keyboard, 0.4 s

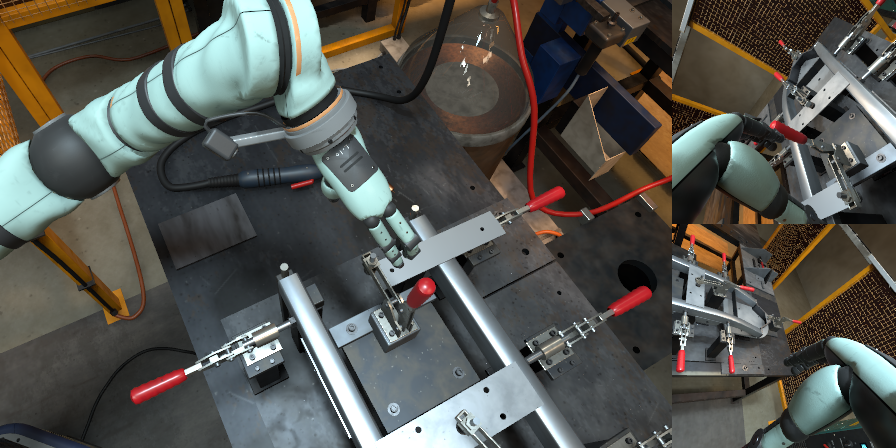R -249 262 -135, 0 100 0, 95 0 -30, 81, tips 13 -10 103, 18 89 104, 3 89 105. L 49 439 242, 19 98 9, -67 6 74, 81, tips 13 10 103, 18 -89 104, 3 -89 105. Camera 790, 4 88 48, 100 -4 0

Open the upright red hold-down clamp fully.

L> d12 f16 s12 x16 thumb 0 -9 2 index 0 8 1 middle 0 5 0
